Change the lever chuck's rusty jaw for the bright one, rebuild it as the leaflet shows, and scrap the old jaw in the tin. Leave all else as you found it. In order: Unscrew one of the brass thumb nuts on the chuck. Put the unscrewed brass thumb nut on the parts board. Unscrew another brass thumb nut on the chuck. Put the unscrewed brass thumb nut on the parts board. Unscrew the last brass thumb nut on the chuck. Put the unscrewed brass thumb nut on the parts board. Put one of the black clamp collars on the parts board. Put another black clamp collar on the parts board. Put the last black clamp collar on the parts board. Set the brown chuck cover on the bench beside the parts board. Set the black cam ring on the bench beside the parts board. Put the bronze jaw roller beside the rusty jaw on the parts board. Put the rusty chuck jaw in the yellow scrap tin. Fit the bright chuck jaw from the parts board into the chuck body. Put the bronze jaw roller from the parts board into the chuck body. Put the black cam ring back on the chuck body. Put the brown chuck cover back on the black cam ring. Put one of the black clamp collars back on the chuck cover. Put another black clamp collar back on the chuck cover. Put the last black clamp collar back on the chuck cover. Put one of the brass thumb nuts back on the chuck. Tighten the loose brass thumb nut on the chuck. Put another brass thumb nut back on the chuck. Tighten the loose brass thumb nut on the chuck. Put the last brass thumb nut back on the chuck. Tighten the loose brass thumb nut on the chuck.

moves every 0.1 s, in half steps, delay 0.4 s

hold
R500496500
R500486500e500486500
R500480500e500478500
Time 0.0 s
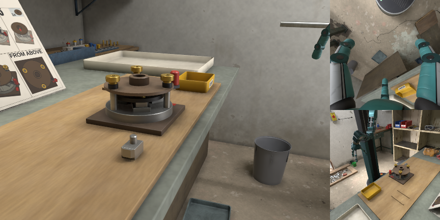C520 R603522399500600500400500506148t500416653i573542653m427542653e597479337

R500482500e500480500
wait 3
R480500497500494500500
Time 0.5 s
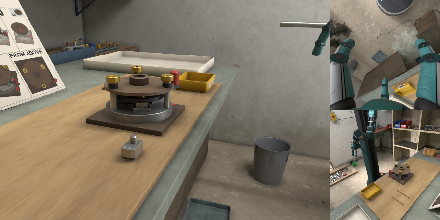C520 R603519399500600500400500506148t500416653i573542653m427542653e596476337

R458500493500486500500
R421500485500476500500
R393498479500466500500
R371498468500458500500
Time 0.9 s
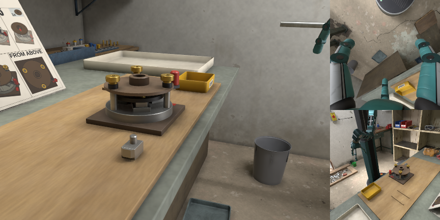C520 R603518399500600500400500505148t500416653i573542653m427542653e596476337

R366498459500456500500
R369500448500454500500
R373500439499454502500
R378498433499454502500
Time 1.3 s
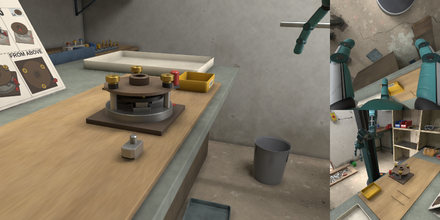C520 R585518396500600500401500486148t500416653i573542653m427542653e588477332

R382496428500454503500
R388496423500454503500
R394498415499454502500
R401498405499454502500
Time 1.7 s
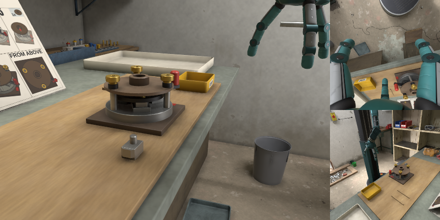C520 R559518385501600500411501455148t500416653i573542653m427542653e578478324

R408500396500452500500
R416498389500452500500
R424494382499452502500
R431492375499452502500
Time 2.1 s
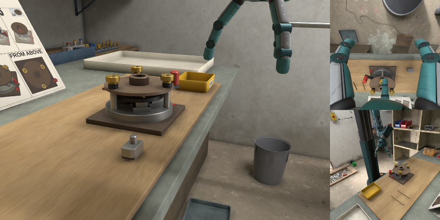C520 R536518368501600500430501429148t500416653i573542653m427542653e571480314

R439494369497452500500
R448496363497452500500
R457496362497452500500
R471498360499452502500
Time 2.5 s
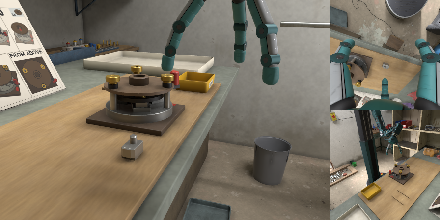C520 R519517345500600501458501409148t500416653i573542653m427542653e568481303

R482502358499452502500
R492502358497450500500
R499500359498450499500
R511500360498450499500
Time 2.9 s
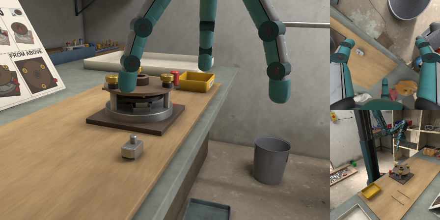C520 R509516317501600501492501400148t500416653i573542653m427542653e568483291

R522502361497450500500
R533500360497450500500
R542500361497450500500
R554498365497448500500
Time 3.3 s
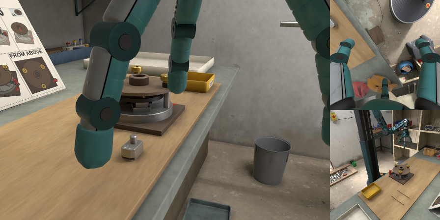C520 R508516288500600501526501404148t500416653i573542653m427542653e572484281

R562498371498448499500
R565498384498450499500
R562498401498456499500
R553498427498466499500
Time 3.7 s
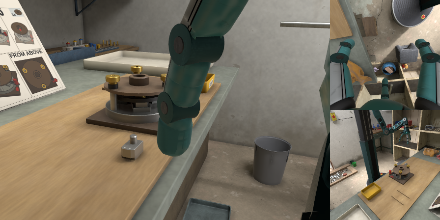C520 R515516259500600501559501419148t500416653i573542653m427542653e579485273

R537498451498478499500
R518498476498488499500
hold
hold
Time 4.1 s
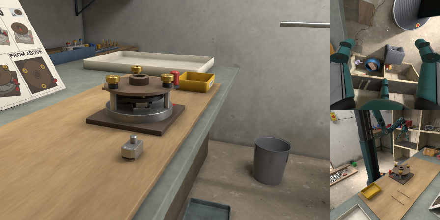C520 R529516235500600501584501445148t500416653i573542653m427542653e585486268

R500500500
hold
B500500496
B500500489
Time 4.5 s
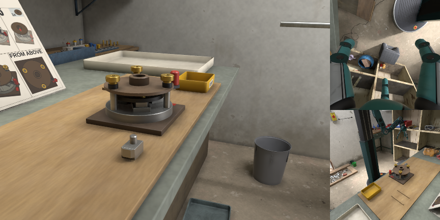C520 R531515232500600501586500450148t500416653i573542653m427542653e586486267

B500500480
R499500502 B500500472
R498500503 B500500464
B500500457
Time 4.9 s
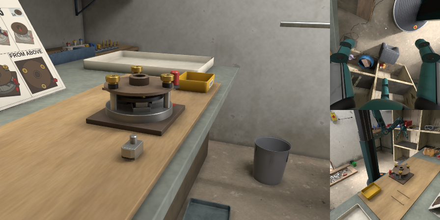C520 R531515232500600500586500449148t500416653i573542653m427542653e586486268

B500500450
B500500443
B500500436
B500500431
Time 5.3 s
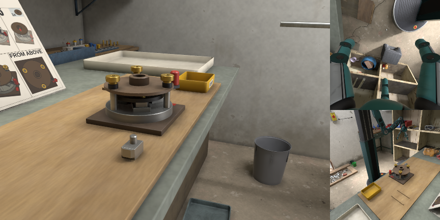C520 R527515241500600500581500442148t500416653i573542653m427542653e584486272

R500500503 B500500426
B500500422
B500500418
B500500416
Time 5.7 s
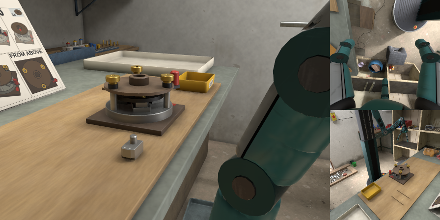C520 R520515258500600500571500429148t500416653i573542653m427542653e582486279

B500500413
B500500411
R500500500500502500500 B500500411
B500500411
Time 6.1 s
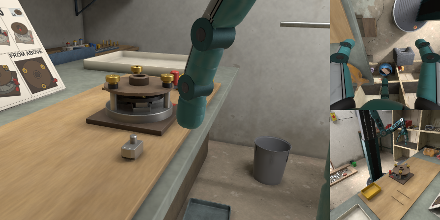C520 R516515286500600500551500414148t500416653i573542653m427542653e581486289

B500500412
B500500413
B500500416
B500500420
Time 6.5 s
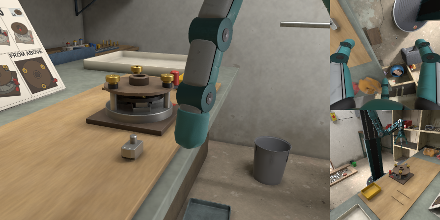C520 R518515309500600500530500405148t500416653i573542653m427542653e583486300

B500500424
B500500428
B500500434
B500500439
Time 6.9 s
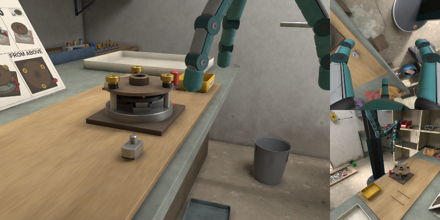C520 R528515337500600500503500400148t500416653i573542653m427542653e587486310

B500500446
B500500453
R498500499 B500500461
B500500468
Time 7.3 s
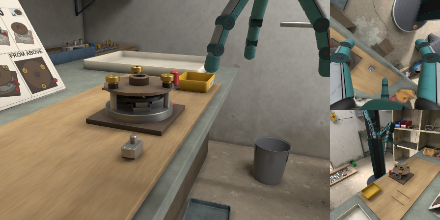C520 R538515353500600500486500401148t500416653i573542653m427542653e592486317

B500500476
R498500499502498501500 B500500484
hold
B504500499
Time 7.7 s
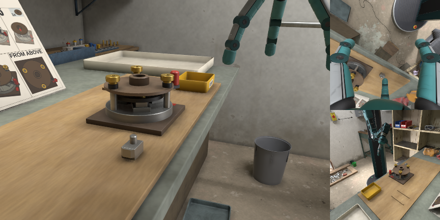C520 R547515364500600500473500404148t500416653i573542653m427542653e596486320

B512500501
B524500500
B535500500
B545500500
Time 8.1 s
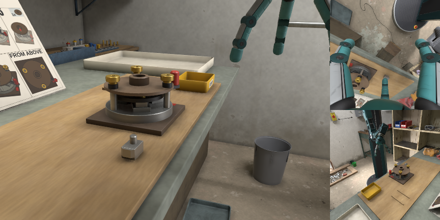C520 R550515367500600500470500405148t500416653i573542653m427542653e597486321

B553500500
B560500500
B566500500
B569500500
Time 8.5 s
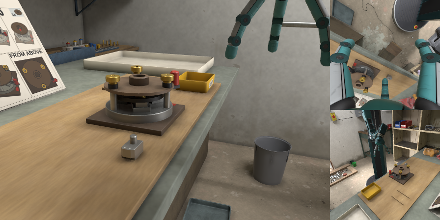C520 R548515379500600501470501405148t500416653i573542653m427542653e595486334

B572500500
B572500500
B571500500
B567500500
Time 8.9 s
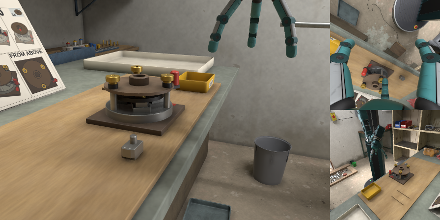C520 R544515402500600501470500405148t500416653i573542653m427542653e591486360

B562500500
R501498496 B556500500
B547500500
B538500500
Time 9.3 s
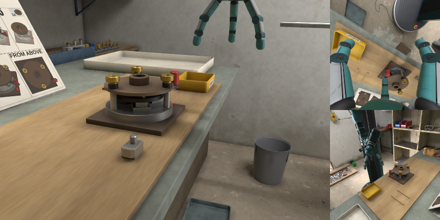C520 R539516434500600500470500405148t500416653i573542653m427542653e586486388

B528500499
B517500499
B507500501
B501500508
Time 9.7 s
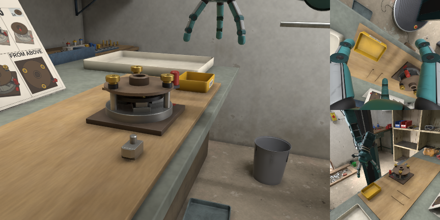C520 R536516453500600500470500405148t500416653i573542653m427542653e582486408

B499500520
B499500533
R497500500 B500500545
B500500555
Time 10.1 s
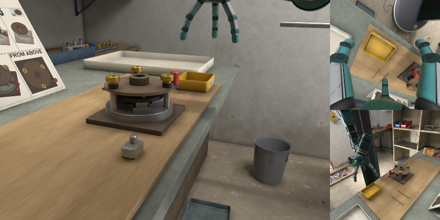C520 R535516459500600500470500405148t500416653i573542653m427542653e581486412

B500500565
R500500497 B500500572
B500500577
B500500580
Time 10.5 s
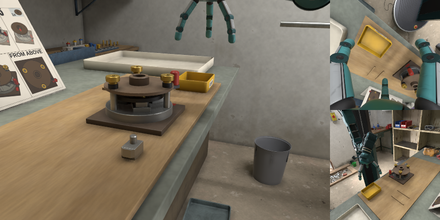C520 R527515450500600500480500402148t500416653i573542653m427542653e578486409

B500500583
B500500582
B500500579
B500500574
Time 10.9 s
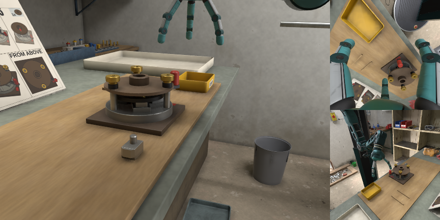C520 R514515431500600500500500400148t500416653i573542653m427542653e572486401

B500500568
B500500559
B500500549
B500500538
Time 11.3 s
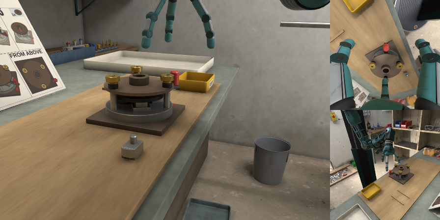C520 R504515406500600500526500403148t500416653i573542653m427542653e568486392

R500500503 B500500526
B500500513
R500500503
hold
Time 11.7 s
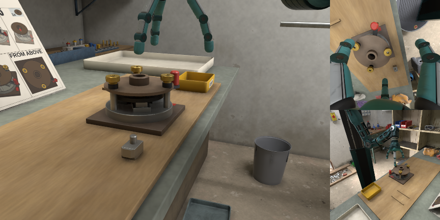C520 R502515391500600500538500408148t500416653i573542653m427542653e567486386

hold
hold
hold
hold
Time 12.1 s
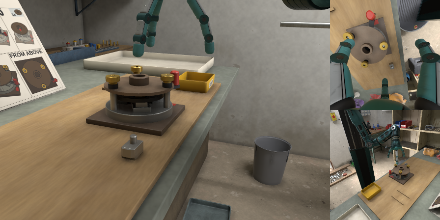C520 R501515387500600500542500409148t500416653i573542653m427542653e567486385

hold
hold
hold
hold
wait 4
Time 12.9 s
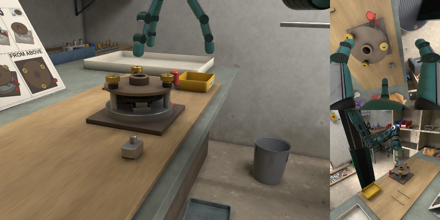C520 R501515388500600500542500409148t500416653i573542653m427542653e567486385

R502494504500506500500t500504500i497498500m503498500
R502488507500510500500t500509500i492495500m508495500
R503490510500514500500t500512500i490494500m510494500
R502500511500514500500t500510500i491495500m509495500
R503514510500516500500t500507500i491495500m509495500
R502522507500520500500t500505500i491495500m509495500
R504528505501522498500t500505500i491495500m509495500
R500530503501524498500t500506500i491495500m509495500
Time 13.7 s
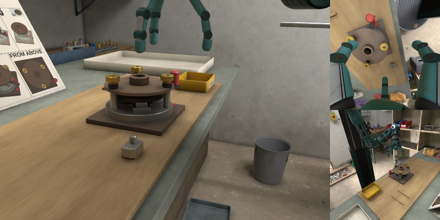C520 R502514389499600500535500406130t500427653i563537653m437537653e566486385

R499532502500522500500t500507500i490495500m510494500
R500528500500518500500t500508500i490494500m510494500
R502522501500514500500t500508500i490494500m510494500
R500514500500508500500t500508500i490494500m510494500
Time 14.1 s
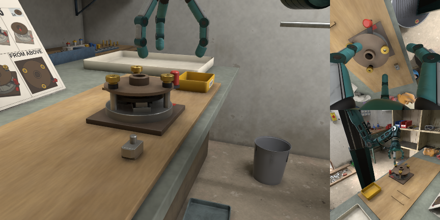C520 R502518390500600500521500402108t500434653i553531653m447531653e565486385

R500508500t500508500i490494500m510494500
R500504500t500508500i489494500m511494500
Rt500511500i489494500m511494500
Rt500512500i490494500m510494500
